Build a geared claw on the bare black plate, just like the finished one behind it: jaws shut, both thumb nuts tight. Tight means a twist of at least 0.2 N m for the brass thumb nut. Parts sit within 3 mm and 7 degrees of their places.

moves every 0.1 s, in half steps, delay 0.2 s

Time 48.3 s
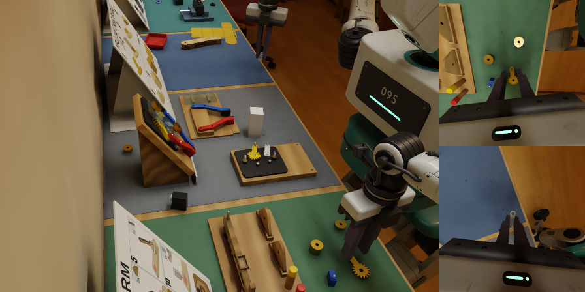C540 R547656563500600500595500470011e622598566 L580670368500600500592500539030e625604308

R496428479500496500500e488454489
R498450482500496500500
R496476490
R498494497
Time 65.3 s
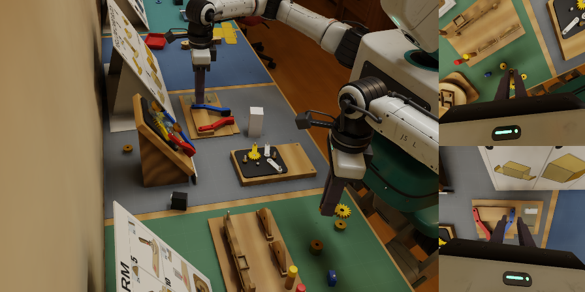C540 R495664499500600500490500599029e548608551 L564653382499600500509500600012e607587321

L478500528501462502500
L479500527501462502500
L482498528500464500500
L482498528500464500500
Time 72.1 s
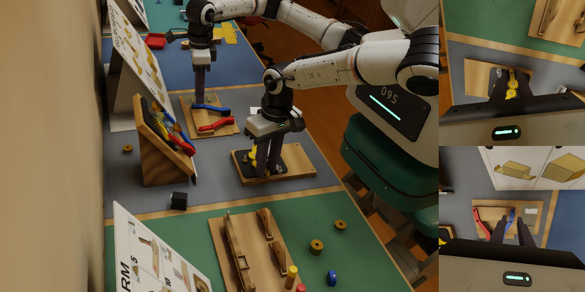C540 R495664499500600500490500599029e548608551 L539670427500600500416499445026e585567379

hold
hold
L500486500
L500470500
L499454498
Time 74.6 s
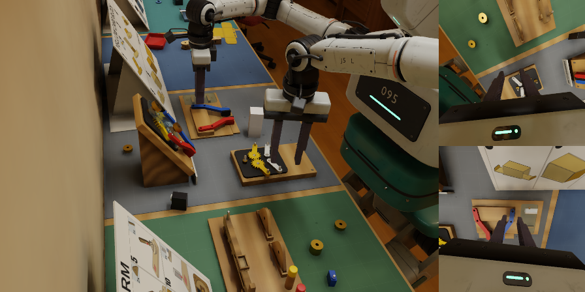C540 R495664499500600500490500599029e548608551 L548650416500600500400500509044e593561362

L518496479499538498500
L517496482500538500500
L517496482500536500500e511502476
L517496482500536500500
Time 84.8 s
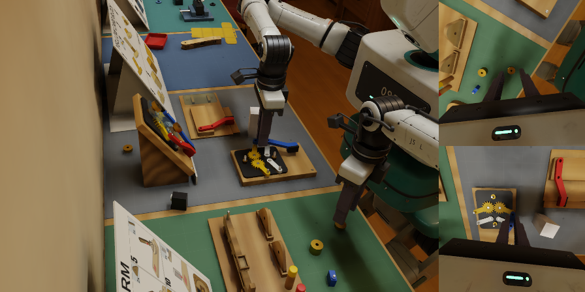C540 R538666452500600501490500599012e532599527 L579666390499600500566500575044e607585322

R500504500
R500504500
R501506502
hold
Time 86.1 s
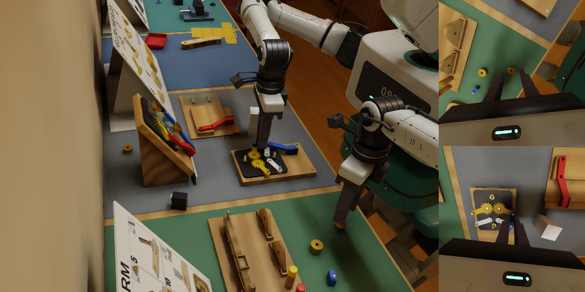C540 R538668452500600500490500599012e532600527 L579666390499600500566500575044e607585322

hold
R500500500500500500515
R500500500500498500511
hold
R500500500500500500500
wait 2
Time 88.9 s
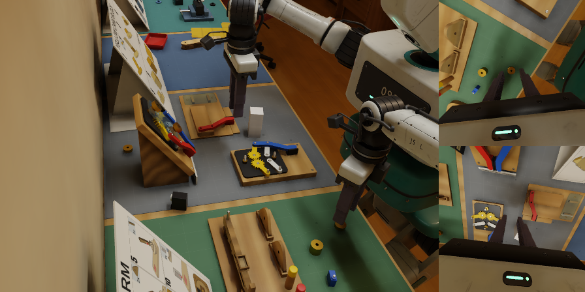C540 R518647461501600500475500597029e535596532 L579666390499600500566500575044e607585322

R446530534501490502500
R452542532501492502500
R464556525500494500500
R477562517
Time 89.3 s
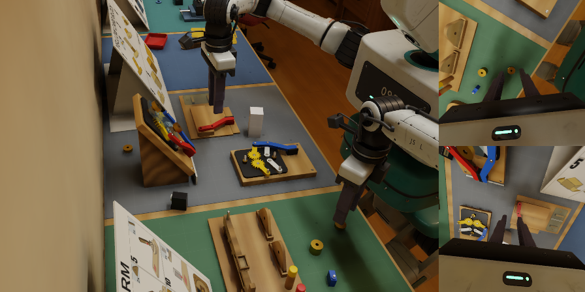C540 R506652468501600501468500595029e536599535 L579666390499600500566500575044e607585322

R489552509499498503500
R496536505
R499520503
hold
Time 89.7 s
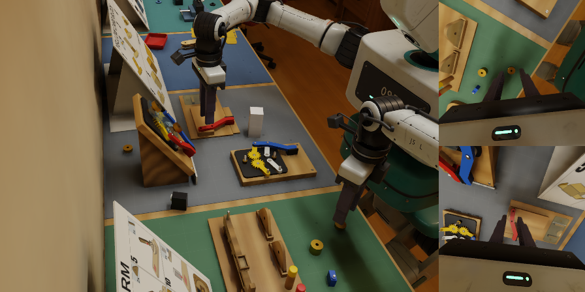C540 R501663471500600500465500594029e537605537 L579666390499600500566500575044e607585322

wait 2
R500500500
R500504500
R499508498
R499510498
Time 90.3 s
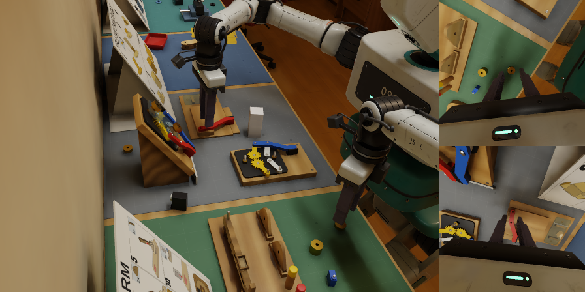C540 R501665472500600500465500594029e537606538 L579666390499600500566500575044e607585322

R500512500
R500512500e501498502
R500512500e501498502
R499510498e499500498
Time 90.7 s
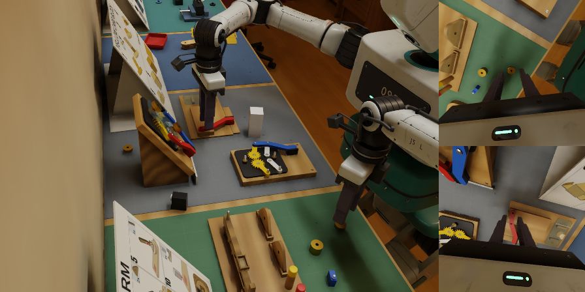C540 R501667471500600500465500594029e537607538 L579666390499600500566500575044e607585322

R500512500
R500510500
R500510500
R500508500500502500500
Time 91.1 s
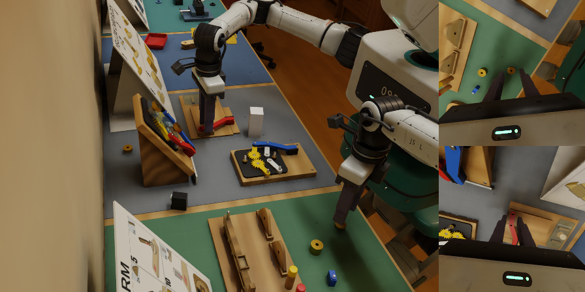C540 R501670471500600500465500594029e537606538 L579666390499600500566500575044e607585322

hold
hold
hold
R500500500500500500470
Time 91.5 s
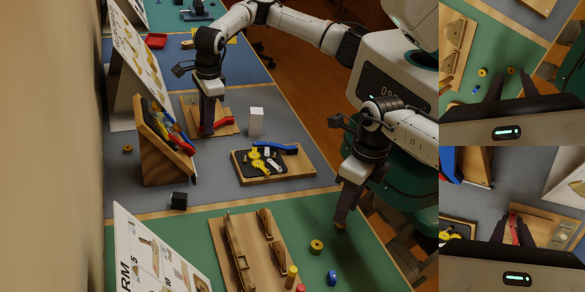C540 R501671471500600500466500594029e537607538 L579666390499600500566500575044e607585322

hold
hold
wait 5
R501482497
R502462496
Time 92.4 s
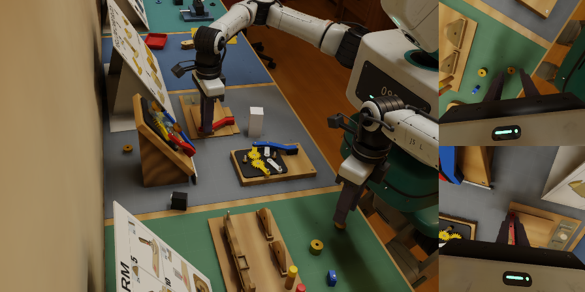C540 R501671471500600500466500594012e537607538 L579666390499600500566500575044e607585322

R504444495
R506434494
R511428488
R517428482
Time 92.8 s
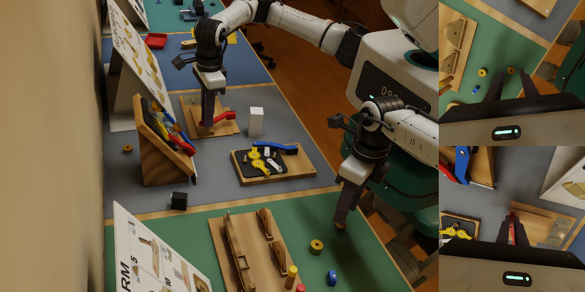C540 R501664471500600500466500594012e537605537 L579666390499600500566500575044e607585322

R523432476e494464475
R530438469
R538448462500498500500
R542460455
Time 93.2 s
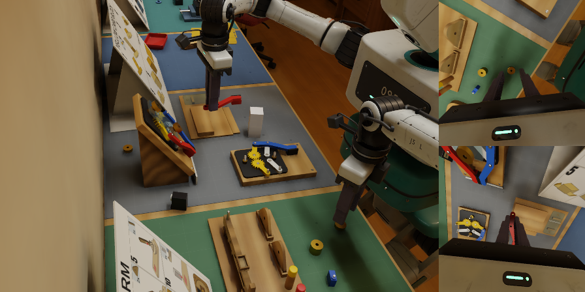C540 R505648467500600500466500594012e536599534 L579666390499600500566500575044e607585322

R546470450
R550478448
R552486447
R551492445499498498500e492478460
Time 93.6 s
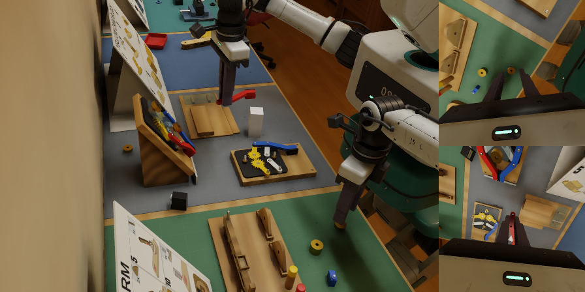C540 R514639457499600501465499594012e534593527 L579666390499600500566500575044e607585322

R551498445e492478458
R552502447e492482458
R552504447
R553502448
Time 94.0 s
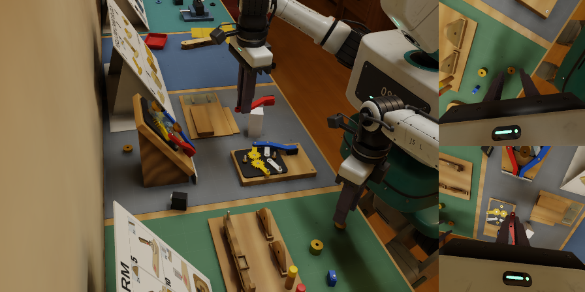C540 R525637446500600501464499593012e532588518 L579666390499600500566500575044e607585322

R551506449
R549514450
R542530455499498498500
R532546464e495504465
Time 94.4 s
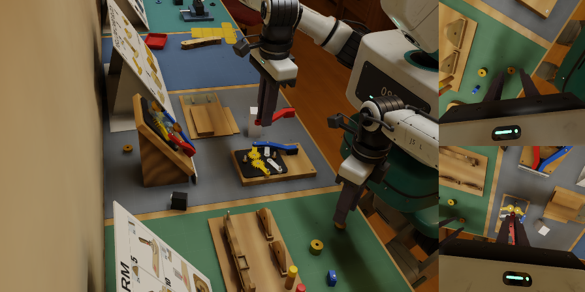C540 R537638434500600501464499593012e530585508 L579666390499600500566500575044e607585322

R516560481
R506570494
R500576500
R500574500
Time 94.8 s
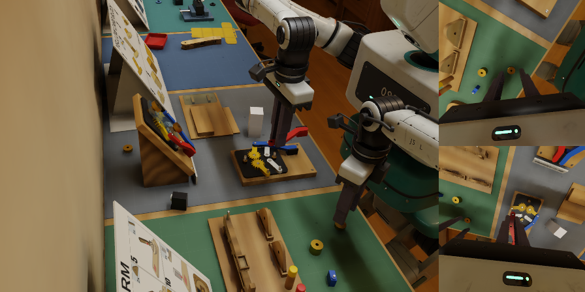C540 R544647426500600501464499593012e529586500 L579666390499600500566500575044e607585322

R500556500
R500538500
R500518500
hold
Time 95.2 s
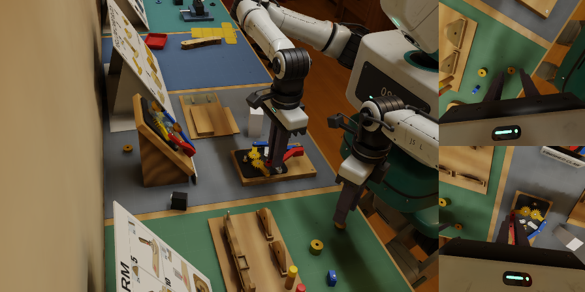C540 R544662426501600500464500593012e526594500 L579666390499600500566500575044e607585322

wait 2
R500500500
hold
R502502503500502500500
R503502505
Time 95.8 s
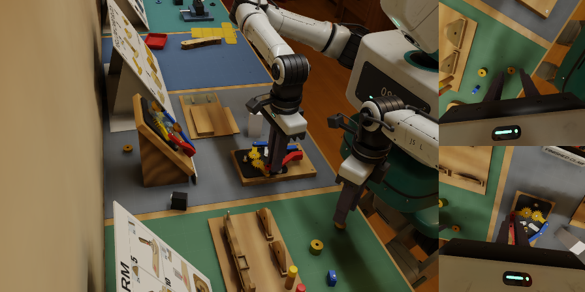C540 R544665426500600500464500593012e526595500 L579666390499600500566500575044e607585322

R502502503
R500502500
R500502500
hold
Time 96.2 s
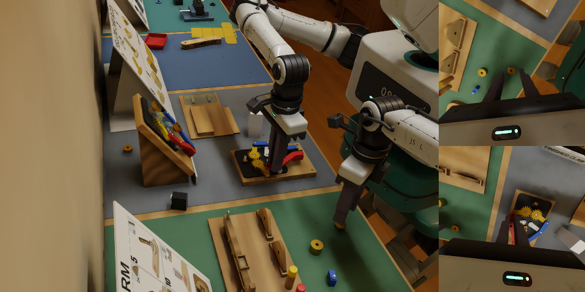C540 R544665427500600500464500593012e526595500 L579666390499600500566500575044e607585322

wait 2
R500502500
R501504502
hold
R501504502
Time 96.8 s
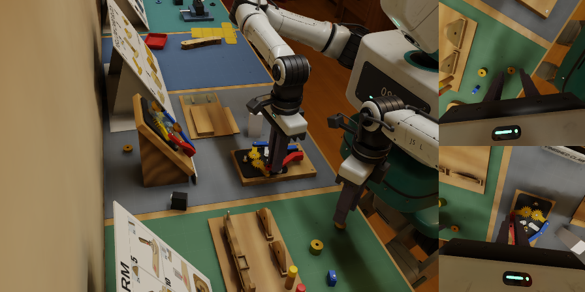C540 R544666427500600500464500593012e526595500 L579666390499600500566500575044e607585322

R500506500
R501506502
R500506500
R500506500
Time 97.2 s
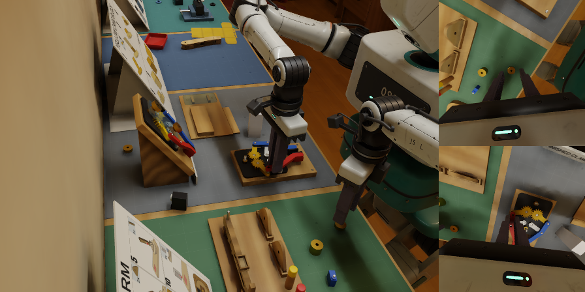C540 R544667427500600500464500593012e526596500 L579666390499600500566500575044e607585322

R500506500
R502504499
R502504499
R500506500
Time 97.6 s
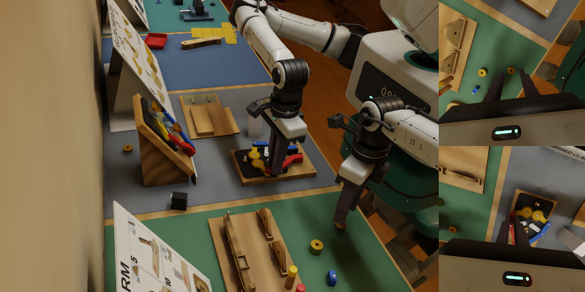C540 R544668427500600500464500593012e525596500 L579666390499600500566500575044e607585322

hold
R500500500
hold
hold
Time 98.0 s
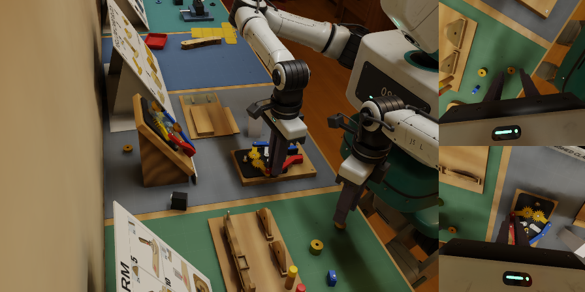C540 R545668427500600500464500593012e525597500 L579666390499600500566500575044e607585322

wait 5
R501500502
R502500503
R502500503
R504500502
R504500502
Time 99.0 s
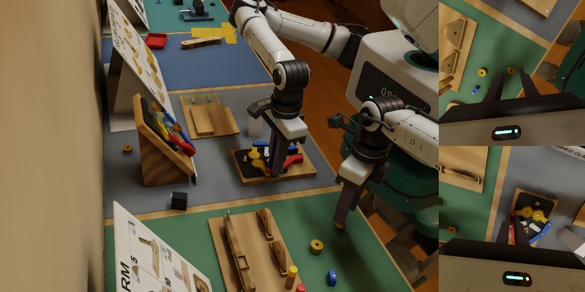C540 R545668427500600500464500593012e525597500 L579666390499600500566500575044e607585322

R504500502
hold
R502500503
R502500503
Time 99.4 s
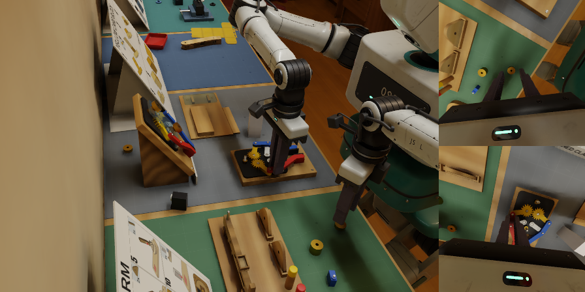C540 R546668428500600500464500593012e525597500 L579666390499600500566500575044e607585322

R502500503
hold
R501500502
R501500502
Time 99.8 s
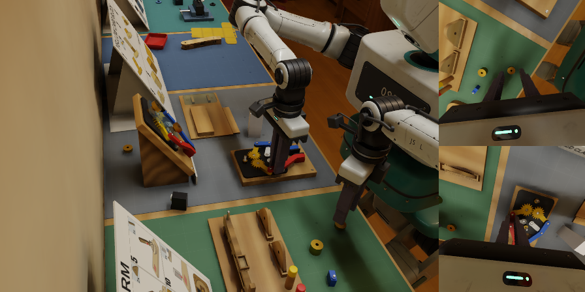C540 R546668428500600500464500593012e525597501 L579666390499600500566500575044e607585322

hold
hold
hold
hold
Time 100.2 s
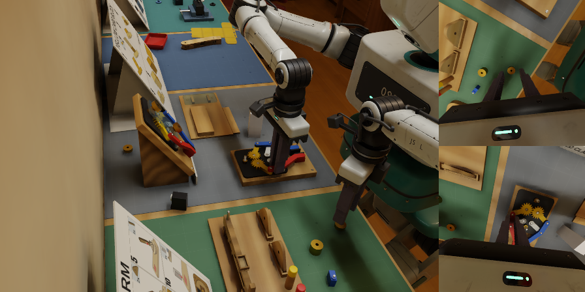C540 R546668429500600500464500593012e526597501 L579666390499600500566500575044e607585322

R503500501
R504500502
R502500503
R502500503
R502500503
R504500502
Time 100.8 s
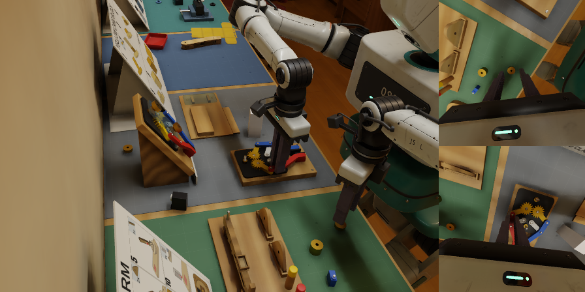C540 R547668429500600500464500593012e526597502 L579666390499600500566500575044e607585322

R504500502
R502500503
hold
hold
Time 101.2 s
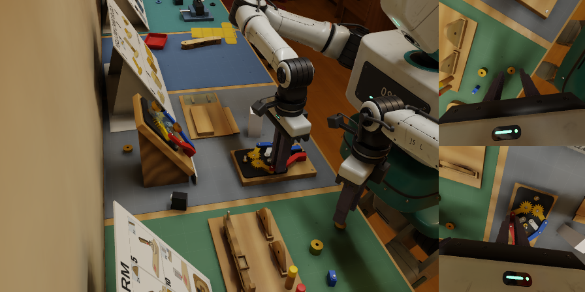C540 R547668430500600500464500593012e526596502 L579666390499600500566500575044e607585322

hold
R500500500500500500514
R500500500500500500511
hold
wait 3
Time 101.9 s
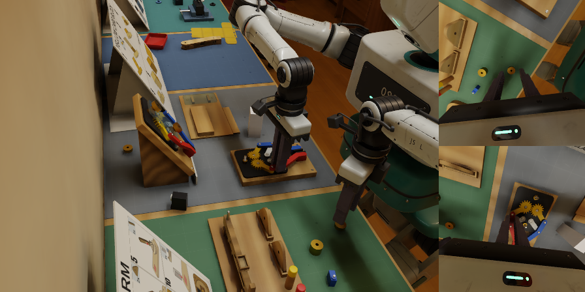C540 R547668430500600500464500593012e526597502 L579666390499600500566500575044e607585322

hold
hold
R500490500
R500482500
R502472499
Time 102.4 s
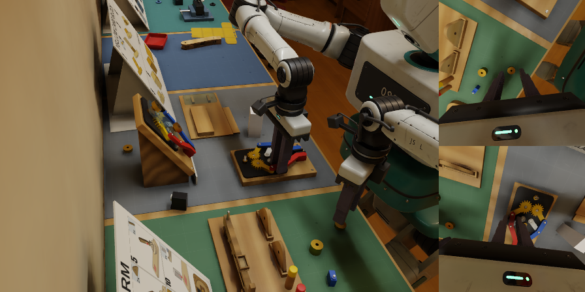C540 R547668430500600500464500593023e526597502 L579666390499600500566500575044e607585322

R500468500
R500472500
R497482499
R498490501
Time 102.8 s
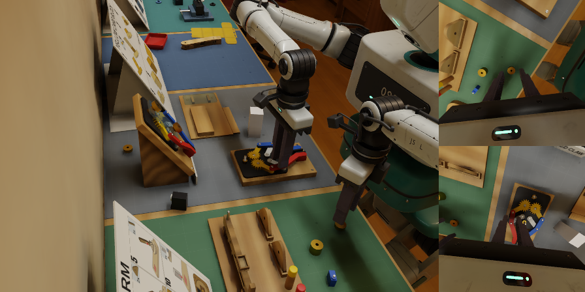C540 R548663430500600500464500593023e526594503 L579666390499600500566500575044e607585322

hold
R500500500
hold
R500498500501500502536
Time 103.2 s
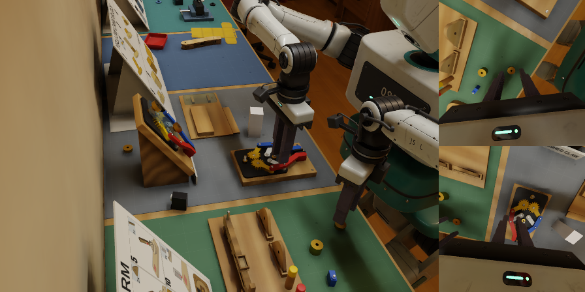C540 R547660430500600500464500593023e527593503 L579666390499600500566500575044e607585322

R496482505
R490462514500500500500
R478448528
R468444543500502500500
R459452556500504500500e518490562
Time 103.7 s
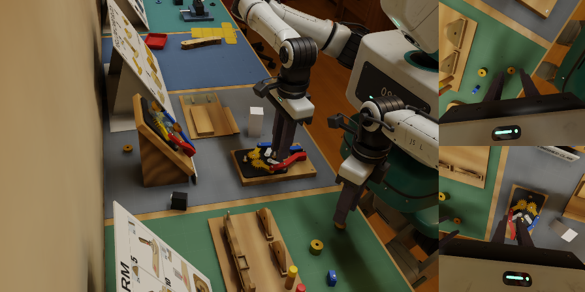C540 R546656431500600501464499593034e527592504 L579666390499600500566500575044e607585322

R453462565500504500500e521496567
R452470570502504499500
R453476572
R451484573501504502500
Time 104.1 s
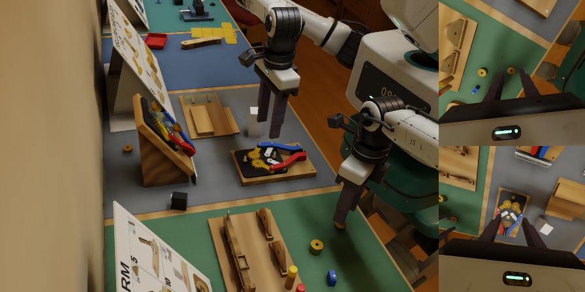C540 R538645443500600500466500594059e531590518 L579666390499600500566500575044e607585322

R449488574501504502500
R449492577502504499500
R450496578502504499500e529518555
R449498577501504502500e530514548
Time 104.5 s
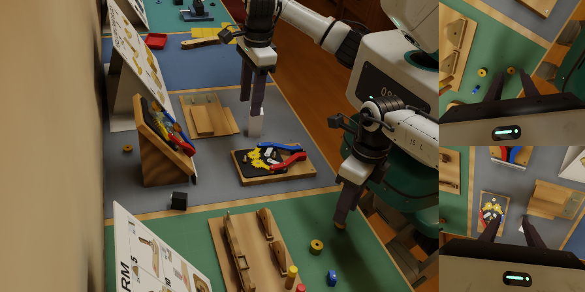C540 R527641459500600500469500595059e536594532 L579666390499600500566500575044e607585322

R449498574501504502500
R451504573
R449508574503504501500
R448512575
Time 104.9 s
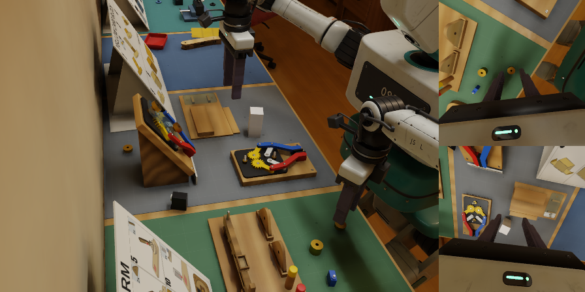C540 R516640476500600500472501596059e542598542 L579666390499600500566500575044e607585322

R449516574501504502500
R450526571501504502500
R452536567501504502500
R457546560
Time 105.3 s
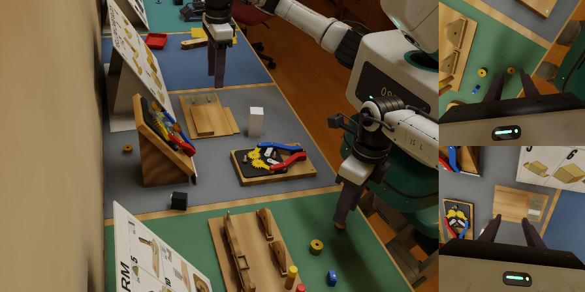C540 R505643492501600500474500597059e547603549 L579666390499600500566500575044e607585322

R461556555501502502500
R468566546
R475570539501502502500e512514511
R482558528e511508510
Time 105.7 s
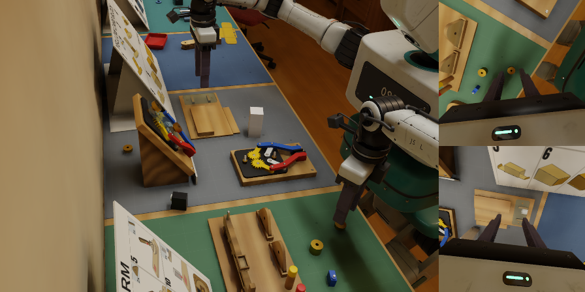C540 R495653506500600500476500597059e550608553 L579666390499600500566500575044e607585322

R490540514
R496522505
hold
hold
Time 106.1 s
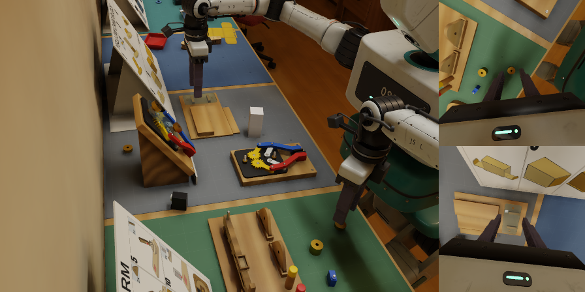C540 R491666512500600500477500597059e552610555 L579666390499600500566500575044e607585322

hold
R502502499
R502504499
R502506499
R503508498
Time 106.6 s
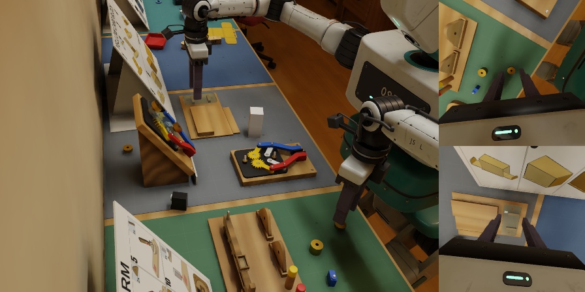C540 R491667512500600501477499597059e553610555 L579666390499600500566500575044e607585322

R503510498
R502510499
R500510500
R500510500
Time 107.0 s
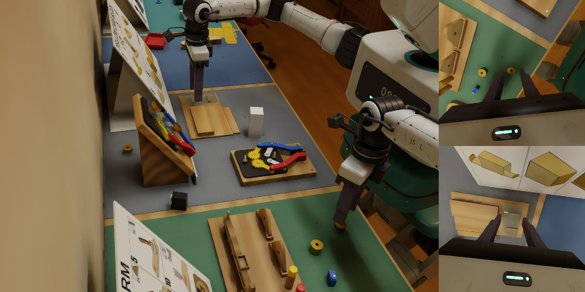C540 R492668512500600501477499597059e553611555 L579666390499600500566500575044e607585322

R500510500
R500510500500502500500
R500510500
R500510500
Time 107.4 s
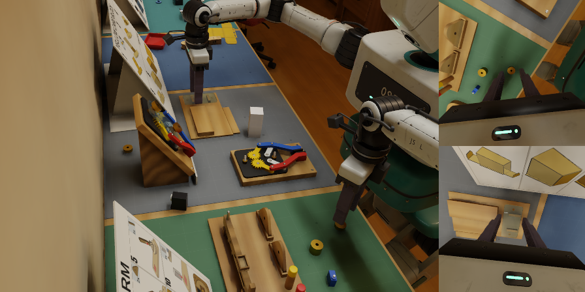C540 R492671512500600501477499597059e553611555 L579666390499600500566500575044e607585322

R502508499
R502506499
hold
hold
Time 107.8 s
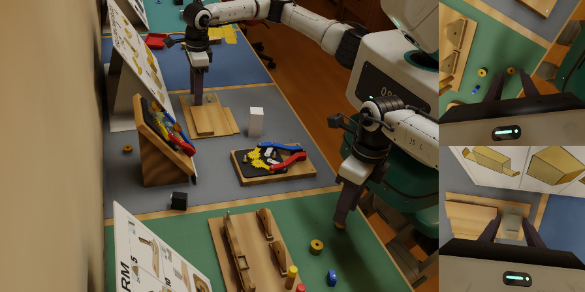C540 R492673512500600501478499597059e553612555 L579666390499600500566500575044e607585322

hold
R500500500500500500460
R500500500500500500460
R500500500500500500460
R500500500500500500460
R500500500500500500490
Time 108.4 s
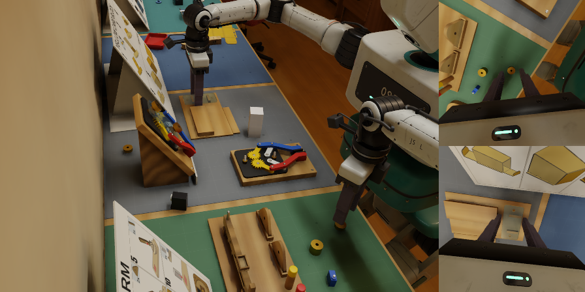C540 R492673512500600501478499597056e553612556 L579666390499600500566500575044e607585322

R500500500500500500490
R500500500500500500490
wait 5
R502480499
R503458498
R507438489
R513428480
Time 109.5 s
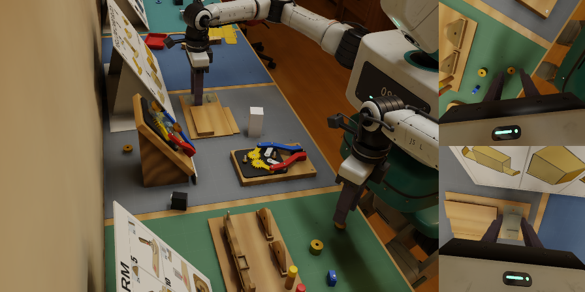C540 R492672512500600501478499598051e553612556 L579666390499600500566500575044e607585322

R520426468
R528434459
R535444450
R537454442e484474482
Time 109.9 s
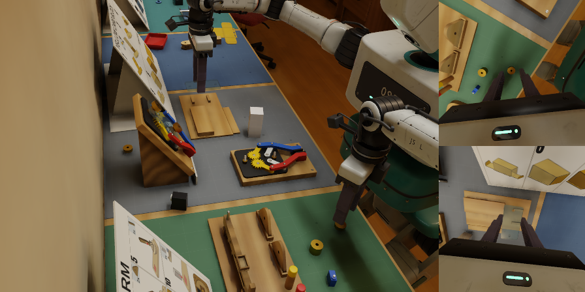C540 R495657508499600501478499597051e552609554 L579666390499600500566500575044e607585322

R538462436
R538468432
R538478429
R540488428
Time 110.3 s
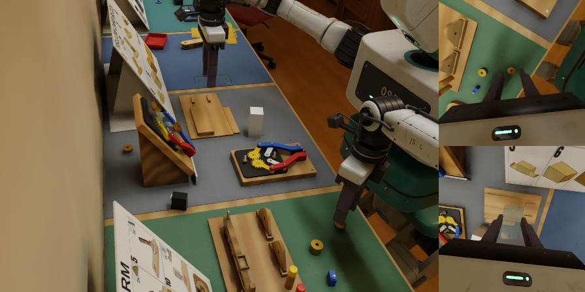C540 R503646495499600501478499597051e548604550 L579666390499600500566500575044e607585322

R540492428
R540494428e479476466
R540496428
R540496428
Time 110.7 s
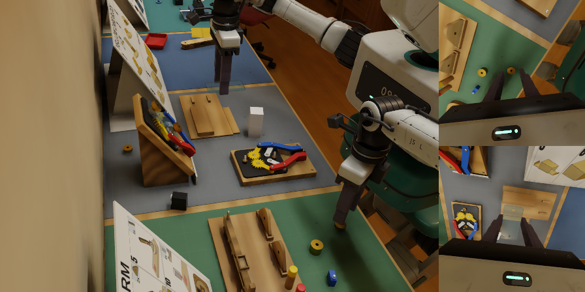C540 R511642480499600501478499598051e542600543 L579666390499600500566500575044e607585322

R540500428
R540502428
R541502425
R541504422
